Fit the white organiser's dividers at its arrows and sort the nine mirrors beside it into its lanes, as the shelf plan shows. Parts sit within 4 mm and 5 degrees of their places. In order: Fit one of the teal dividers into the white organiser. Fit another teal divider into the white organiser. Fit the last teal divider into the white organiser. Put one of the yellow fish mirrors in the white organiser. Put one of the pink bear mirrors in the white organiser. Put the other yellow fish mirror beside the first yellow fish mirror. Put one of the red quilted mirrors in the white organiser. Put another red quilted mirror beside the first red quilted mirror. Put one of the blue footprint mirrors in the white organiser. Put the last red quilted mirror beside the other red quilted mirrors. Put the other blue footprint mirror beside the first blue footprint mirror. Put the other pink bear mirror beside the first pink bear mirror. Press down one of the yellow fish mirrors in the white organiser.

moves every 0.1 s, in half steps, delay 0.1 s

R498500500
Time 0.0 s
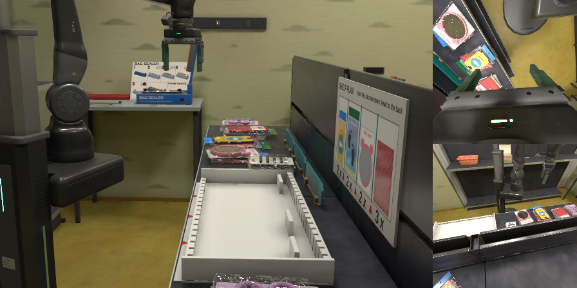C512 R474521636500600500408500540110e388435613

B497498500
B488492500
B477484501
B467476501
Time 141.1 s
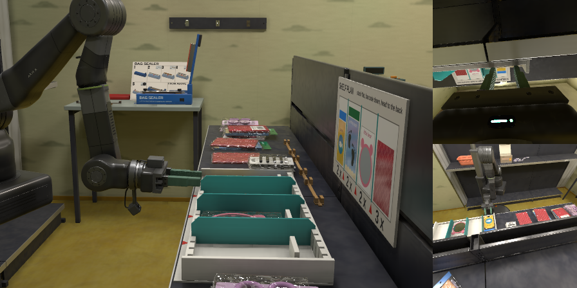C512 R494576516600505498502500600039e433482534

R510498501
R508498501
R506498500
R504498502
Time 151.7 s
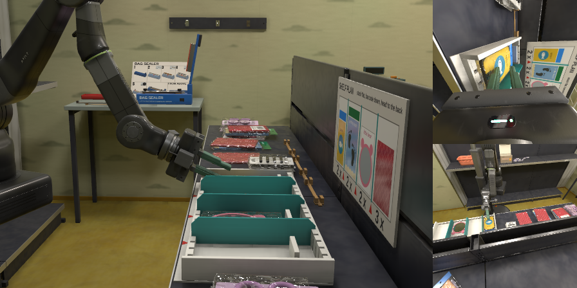C512 R509573515591542498542409499021e421466541

R492502501
hold
hold
R494502500
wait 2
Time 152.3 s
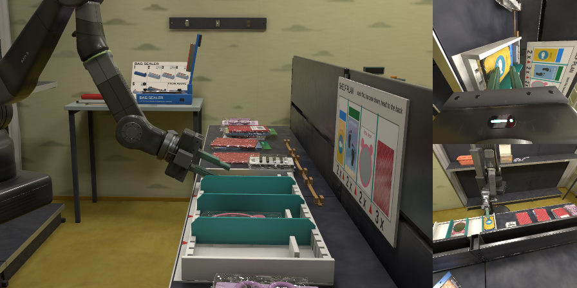C512 R508573515591542498542409499021e421466540

R494496502
R494488502
R496472502
R496464502
R495462510
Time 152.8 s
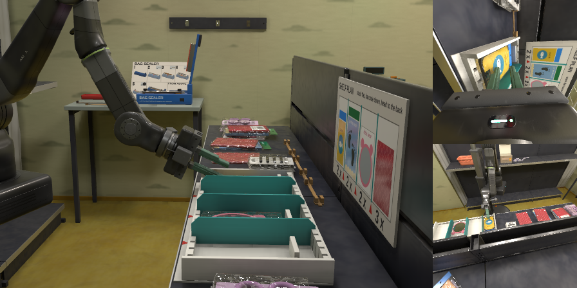C512 R507569515591542498542409499021e417462541

R495466522
R497474544500498502500
R500484564
R503492580
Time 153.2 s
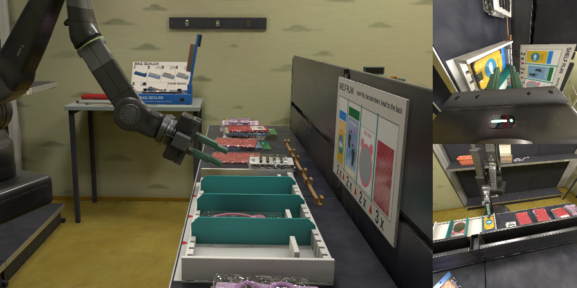C512 R507563522590543498543410499021e413458547

R504498588
R502500590500498502500
R500500588
R502502588500498502500
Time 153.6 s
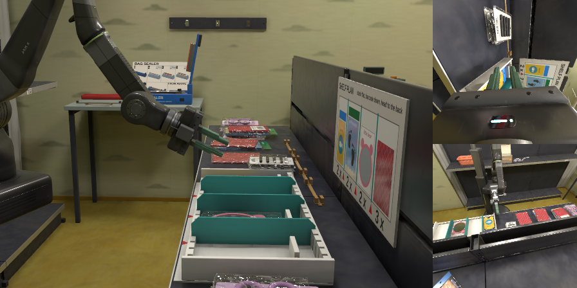C512 R507563541590544499544410500021e411456559

R504506588
R506512585
R506516583500498502500
R510514583
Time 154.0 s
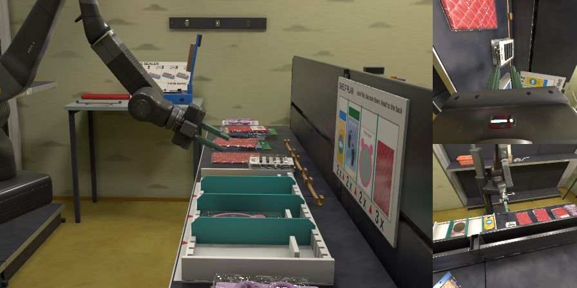C512 R509565559590545499545410500021e411457569

R512512583
R514512583
R515512581502498502500
R509514573
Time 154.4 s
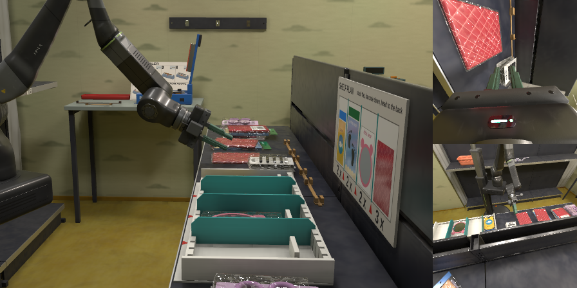C512 R512568578589545500545411500021e413460578

R506516561
R501518540
R499520520
R497516508
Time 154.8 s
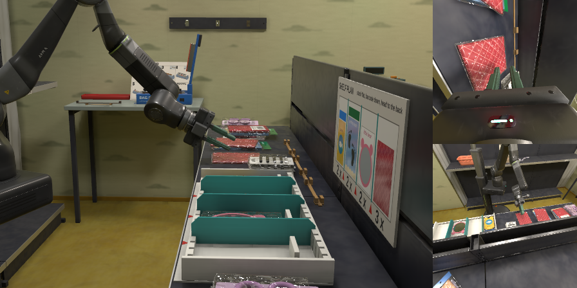C512 R513572589589546501546411500021e415463584

R498510504
R498504502
R498500500
hold
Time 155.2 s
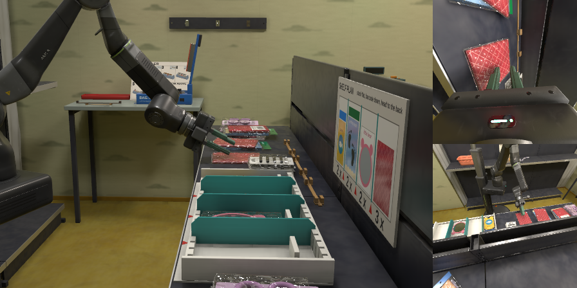C512 R513574590589546501546411500021e416464584

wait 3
R496498498
hold
R498496498
hold
hold
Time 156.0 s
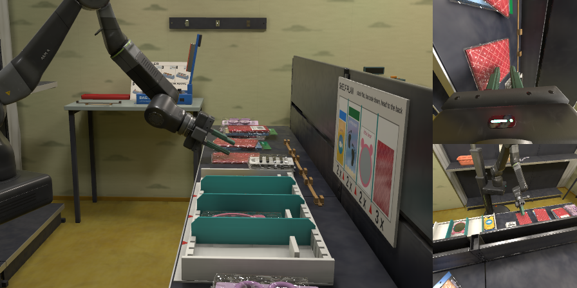C512 R513574590589546501546411500021e416464584

hold
R498500500
R498502500
R500504502
R500504502
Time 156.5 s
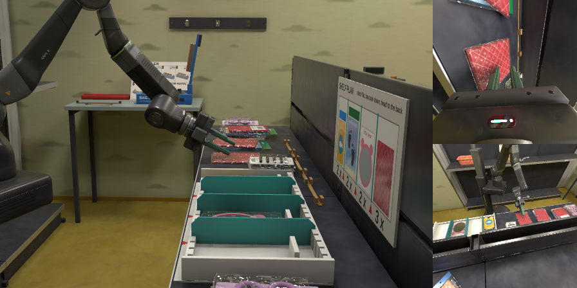C512 R513575590589546501546411500021e417465585

R500504500
R498504500
R500504500
R500504500
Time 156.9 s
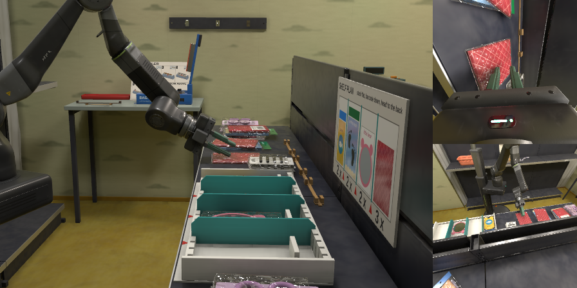C512 R514576590589546501546411500021e417466585

R498498500
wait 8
R498500500
R496500500
R492502499
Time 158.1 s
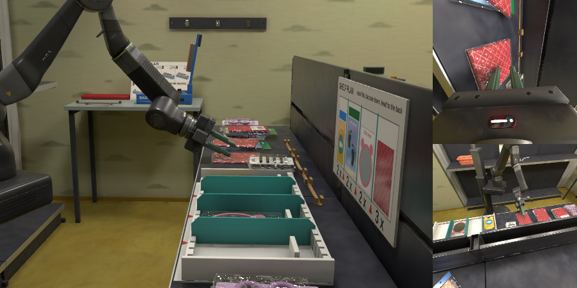C512 R514576590589546501546411500021e417466585

R486500499
R482500499
R480500499
R480500501
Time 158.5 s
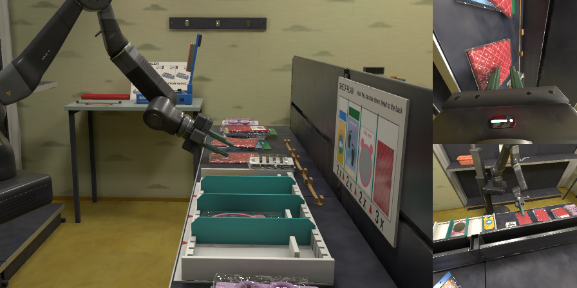C512 R511576590589546501546411500021e416465585

R480500501
R480500499500500500500
R480500499
R480500499
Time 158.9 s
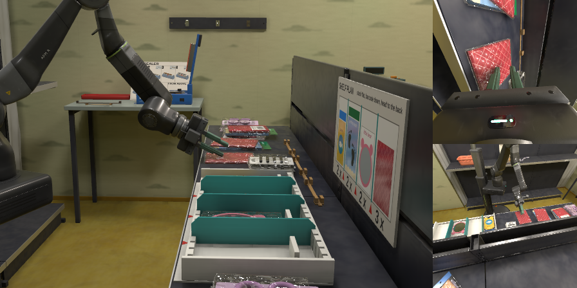C512 R507576590589546501546411500021e415464586

R480500499
R480500499
R482500499
R480500499
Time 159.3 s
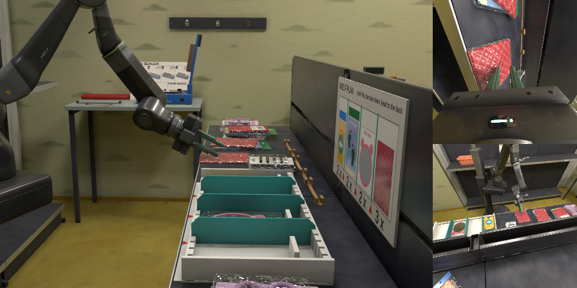C512 R504576590589546501546411500021e413463586

R480500501
R480500501
R482500499
R484500499
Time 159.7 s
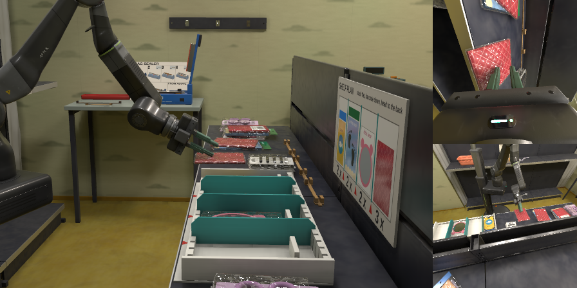C512 R500576590589546501546411500021e412462587

R486500499
hold
hold
hold
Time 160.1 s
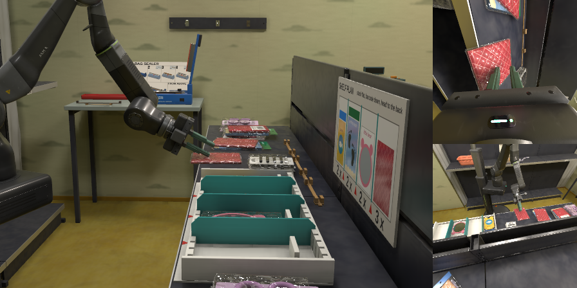C512 R498576590589546501546411500021e412462587

R498496498
R496492498500500498500
R486488497500500494500
R476486498499500488500
R460490501499500480500
